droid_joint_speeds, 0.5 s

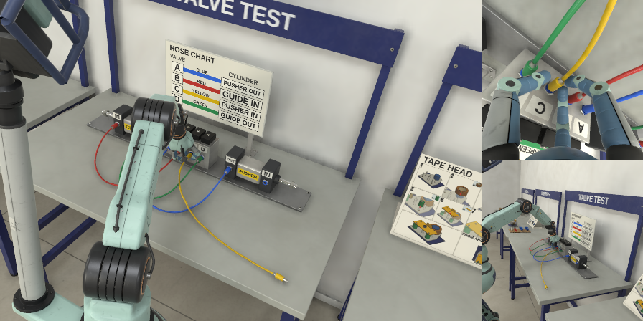R joints -25 49 70 -20 34 -63, 653 266 67, 39 2 -92, -18 98 -6, 19, tips 0 -29 147, 10 7 146, -10 6 147. Torso joints 291. Base. Camera -432 -418 1032, 74 31 -60, 46 -88 11

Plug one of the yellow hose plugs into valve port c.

[0.00, -0.01, 0.03, -0.04, -0.04, 0.06, 0.89, 0.000, 0.010, 0.000, -0.006, -0.005, -0.002, 0.000, -0.003, 0.000, 0.000, 0.000, 0.000, 0.000]
